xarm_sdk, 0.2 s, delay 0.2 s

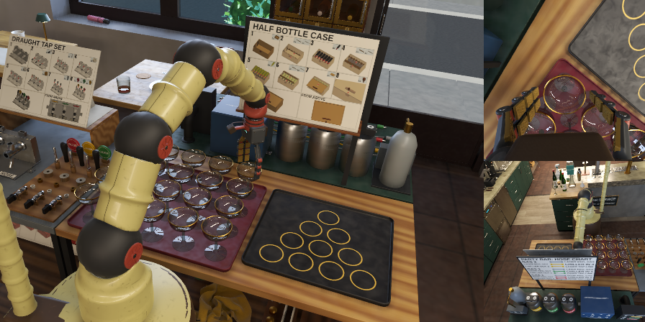R 704 -176 124, 0 0 -100, -82 -57 0, 108. Camera -522 -349 944, 83 14 -54, 21 -98 7
arm.set_servo_cartesian([703.5, -175.7, 124.2, -179.9, 0.1, -55.6])
arm.set_gripper_position(692)

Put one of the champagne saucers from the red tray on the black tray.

arm.set_servo_cartesian([703.3, -175.4, 119.6, -179.7, -0.3, -55.6])
arm.set_gripper_position(579)
